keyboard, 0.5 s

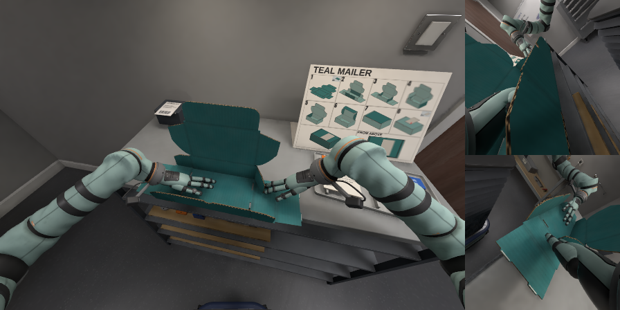R 183 417 243, 16 98 10, -97 14 19, 24, tips 47 87 62, 23 120 81, 4 129 86. L -143 453 269, 15 99 5, -97 16 -18, 24, tips 46 -88 62, 22 -120 82, 4 -129 85. Base. Head 0 31. Camera 1269, 0 71 70, 100 0 0

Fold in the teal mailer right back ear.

R> a21 r1 s1 L> r1 x15 index 0 -1 -1 middle 0 1 0
